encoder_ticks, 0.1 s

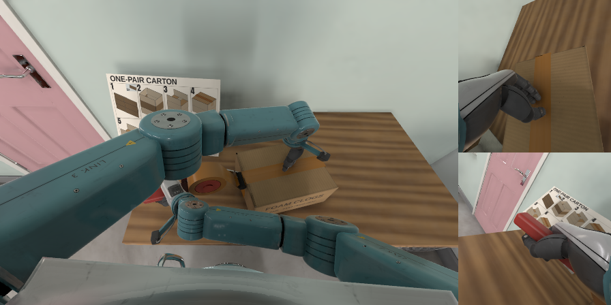R joints 35 -5 -86 83 -13 -56 73, 338 212 875, 15 29 -95, 84 47 27, 0, tips 52 69 95, 20 40 72, 7 39 68. L joints 74 -20 -94 45 63 -64 38, 450 -160 932, -27 18 -95, -80 51 32, 18, tips 15 -29 124, 21 -61 125, 4 -64 125. Torso joints 405. Base. Head 4 54. Camera 109 7 1452, 59 4 -81, 7 -100 0
2443,1987,1066,2991,1895,1407,2874,0,52,69,95,20,40,72,7,39,68,2886,1818,978,2558,2766,1315,2478,18,15,-29,124,21,-61,125,4,-64,125,405,0,0,2048,2094,2662

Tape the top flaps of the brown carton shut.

2447,1990,1066,2992,1902,1401,2865,0,48,82,86,19,37,69,7,41,58,2870,1803,974,2518,2773,1322,2456,38,15,-29,124,23,-85,128,3,-78,129,404,0,0,2048,2092,2663
